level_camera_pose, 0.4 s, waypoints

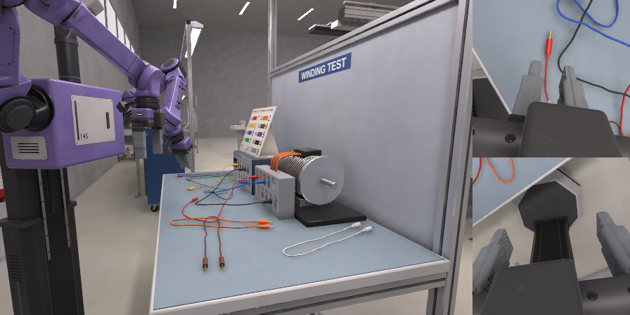R -252 92 763, 0 100 0, -14 0 -99, 94. L -205 180 1063, 19 87 46, 92 0 -39, 22. Base. Camera 351, 0 14 99, 100 1 0
R437523441500600500486500401094 L449545516519587546592500461022 B500500500

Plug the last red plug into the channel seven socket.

L452576523519586547593500463022
